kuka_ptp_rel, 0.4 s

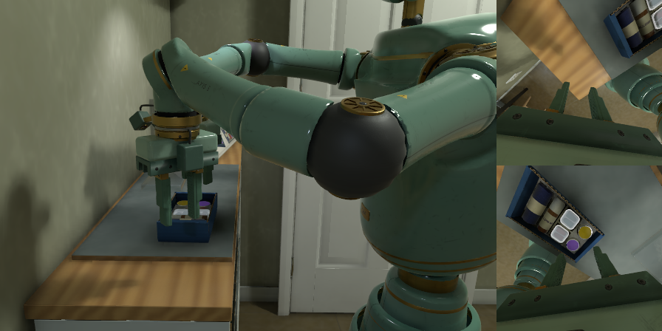R joints 109 8 -101 79 -112 102 -15, 525 -11 99, -3 -5 -100, 79 -62 0, 53. L joints 88 47 -69 101 129 -129 46, 520 249 117, 0 0 -100, -79 -62 0, 37. Torso joints 253. Base. Camera 424 818 349, -1 -96 -26, -100 1 1

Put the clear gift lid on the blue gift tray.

R: PTP_REL {A1 0.90, A2 5.91, A3 -0.82, A4 1.83, A5 0.87, A6 -2.22, A7 -10.89}
R: GRIP(67.7)
